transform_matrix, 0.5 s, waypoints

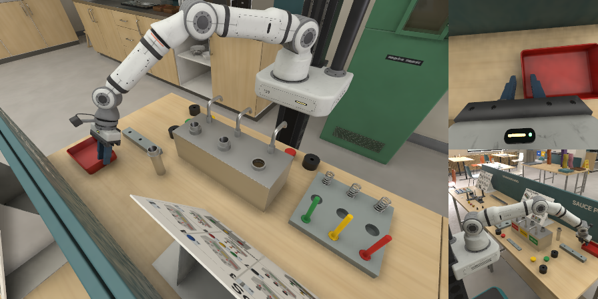R 797 -335 35, 47 1 -88, 2 -100 0, 30. Base. Camera 903 322 556, -55 -46 -70, -63 78 -2
matrix: 0.882 0.020 0.471 0.797 0.017 -1.000 0.011 -0.335 0.471 -0.001 -0.882 0.035; gripper: 0.030
base: 0.000 0.000 0.000

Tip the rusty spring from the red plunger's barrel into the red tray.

matrix: 0.882 0.020 0.471 0.797 0.017 -1.000 0.010 -0.335 0.471 -0.001 -0.882 0.035; gripper: 0.000
